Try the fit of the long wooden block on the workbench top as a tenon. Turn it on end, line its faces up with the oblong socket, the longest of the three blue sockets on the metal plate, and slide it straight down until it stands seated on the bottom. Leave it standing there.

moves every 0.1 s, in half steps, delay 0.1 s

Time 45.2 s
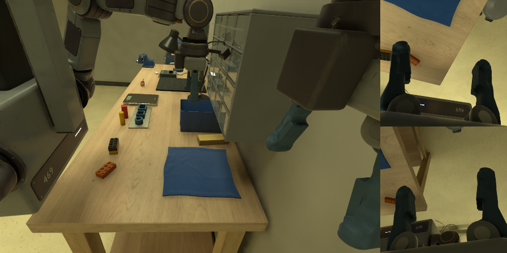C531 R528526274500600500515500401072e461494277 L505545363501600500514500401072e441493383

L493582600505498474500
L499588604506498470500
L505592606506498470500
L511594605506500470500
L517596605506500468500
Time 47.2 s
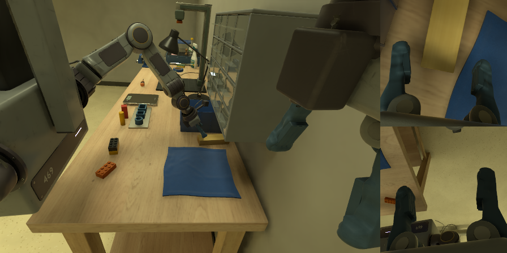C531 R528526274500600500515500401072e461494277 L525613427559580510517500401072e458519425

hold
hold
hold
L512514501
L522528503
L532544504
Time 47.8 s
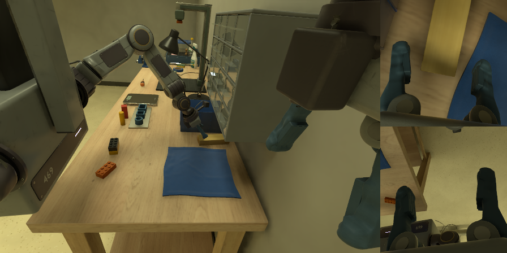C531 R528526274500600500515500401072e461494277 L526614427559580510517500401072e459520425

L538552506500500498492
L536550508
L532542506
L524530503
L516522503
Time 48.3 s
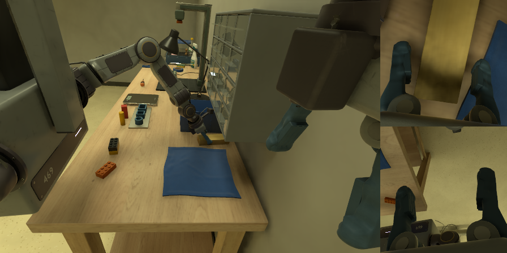C531 R528526274500600500515500401072e461494277 L533623428559580510517500401067e465529423

hold
L504506502
hold
L500502500500500500476
L500500500
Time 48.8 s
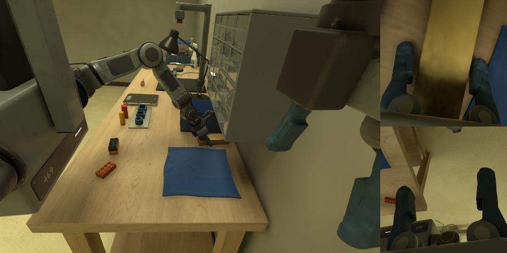C531 R528526274500600500515500401072e461494277 L535626428560580510517500401064e467532423

hold
hold
hold
hold
hold
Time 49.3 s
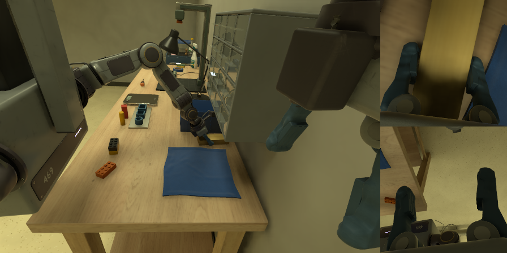C531 R528526274500600500515500401072e461494277 L535626428560580510517500401053e467532423

hold
hold
hold
L484492497
L466484494
L438470489500500502500
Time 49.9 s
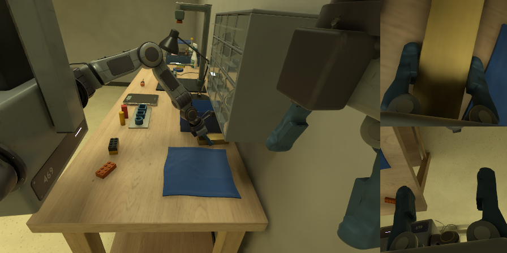C531 R528526274500600500515500401072e461494277 L534626428560580510517500401053e467532423

L417460486500500504500e451440524
L397448481497500510500
L383442480497500516500
L375436480495500526500
L373436484494502534500
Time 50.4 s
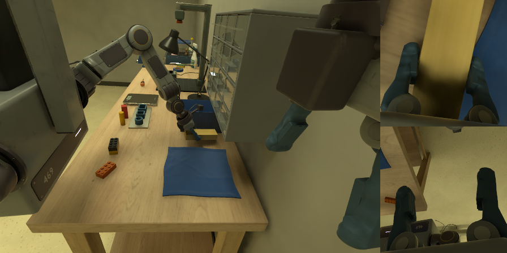C531 R528526274500600500515500401072e461494277 L516617425556582510517500401053e457520427

L372436490492502542500
L374436498492502546500
L378438506491502550500
L381440514491502552500
L385442526491502552500
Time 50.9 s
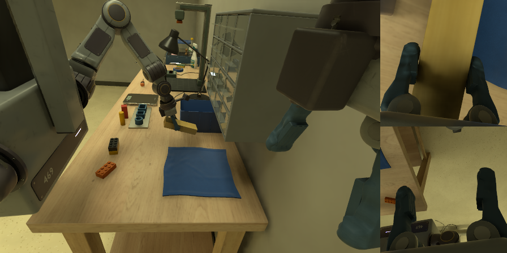C531 R528526274500600500515500401072e461494277 L492604424531595505515500401053e440504425

L390444536493502552500
L393448549493502552500
L399452559493502552500
L404458571491502552500
L410462580491500552500
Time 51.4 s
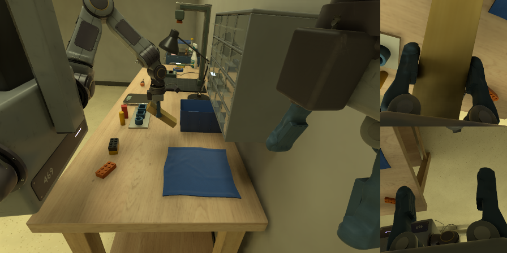C531 R528526274500600500515500401072e461494277 L471594433498600500513500401053e429497420

L415466590491500552500
L421470598493502552500
L427476606493502552500
L430482613495502550500
L436486617495502550500
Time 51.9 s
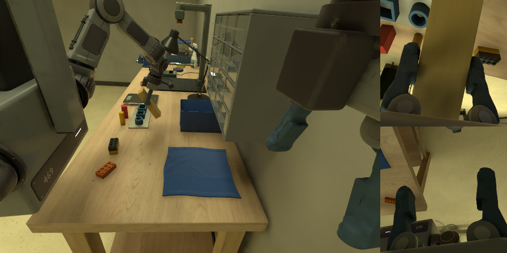C531 R528526274500600500515500401072e461494277 L455589451465594495513499401052e437498417

L440490621495504550500
L446494621495504550500
L450498622495504550500
L452504624497504550500
L456508624498504548500
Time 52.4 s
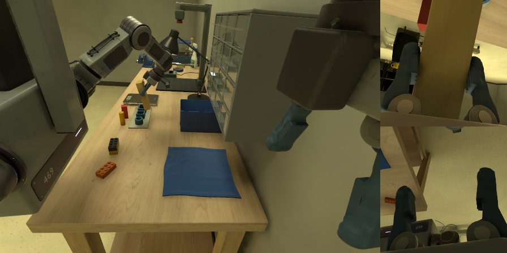C531 R528526274500600500515500401072e461494277 L445587474437577491512499401053e457514422

L462514614498504540500
L469518599498504530500
L478520573
L485522549
L491520528
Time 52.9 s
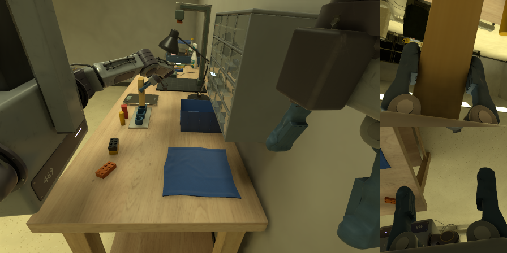C531 R528526274500600500515500401072e461494277 L438590494421561491511499401053e461541434

L495518514
hold
hold
hold
hold
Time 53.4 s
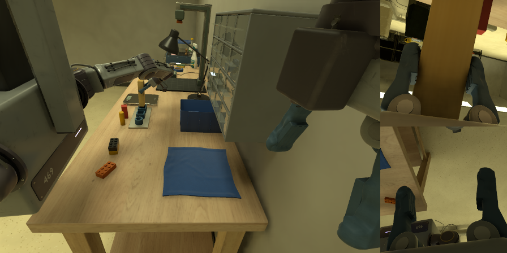C531 R528526274500600500515500401072e461494277 L438593496421561492510500401052e459545437

L500502500
L500504500
L498510502500502498500
L498512502500502496500
L498514502
L500514502
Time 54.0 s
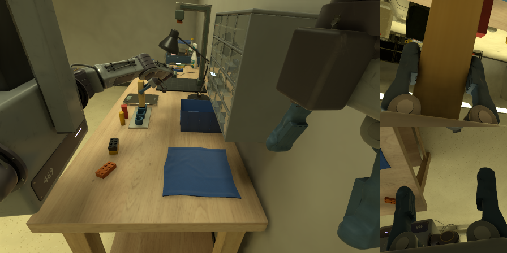C531 R528526274500600500515500401072e461494277 L437595496421561492509500400052e459546437

L500514502
L500514500
L500514500
L500514500
L500514500
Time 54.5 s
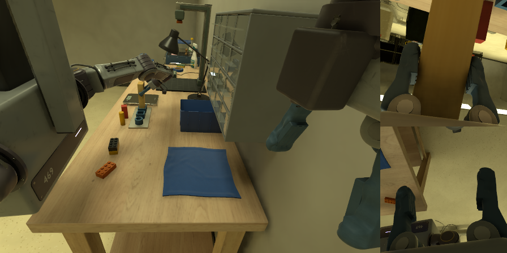C531 R528526274500600500515500401072e461494277 L437597496422562493509500400052e458547437

L500514500
L500514500
L500514500
L500514500
L500514500
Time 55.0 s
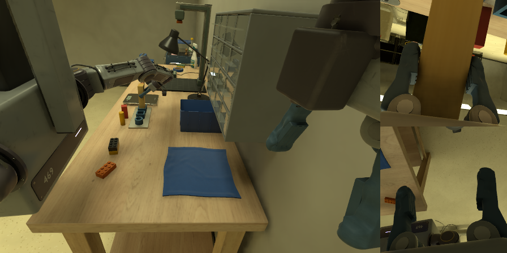C531 R528526274500600500515500401072e461494277 L437600496422562493509500400052e458548438

L500514500
L500514500
L500512500
L500510500
L500508500
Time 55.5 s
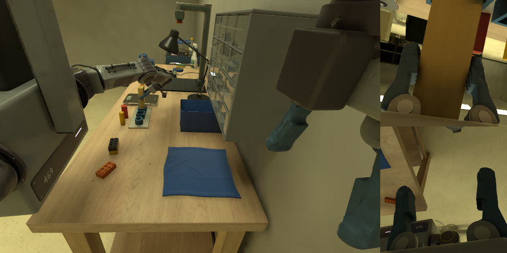C531 R528526274500600500515500401072e461494277 L437603496422562493509500400052e458550438

hold
hold
hold
L500502500500500500514
L500502500500500500513
L500500500
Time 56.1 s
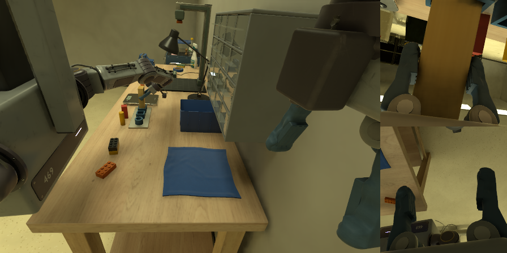C531 R528527274500600500515500401072e461494277 L437604496422562493509500400055e457551438

hold
hold
L502496500500500500507
L512484501
L526464503
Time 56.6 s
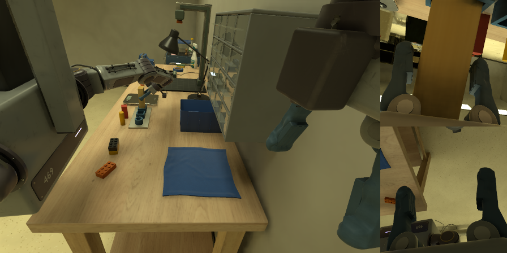C531 R528526274500600500515500401072e461494277 L437603496422562493509500400068e457551438

L538432504
L544406504
L542392504
L536392504
L528410503
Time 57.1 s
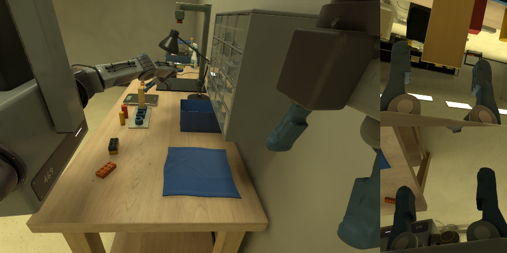C531 R528526274500600500515500401072e461494277 L445589497422562493509500400072e458547438

L520432501
L512458501
hold
hold
hold
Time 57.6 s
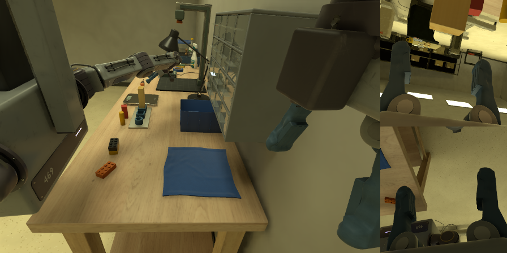C531 R528526274500600500515500401072e461494277 L448578497422562493509500400072e456545439

hold
hold
hold
hold
hold
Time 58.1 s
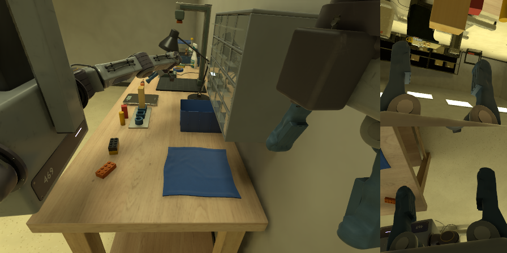C531 R528526274500600500515500401072e461494277 L448578497422562493509500400072e456545439

hold
hold
hold
hold
hold
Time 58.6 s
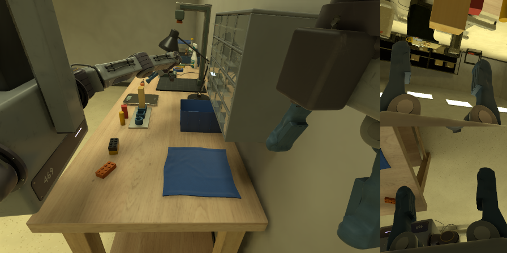C531 R528526274500600500515500401072e461494277 L448578497422562493509500400072e456545439

done
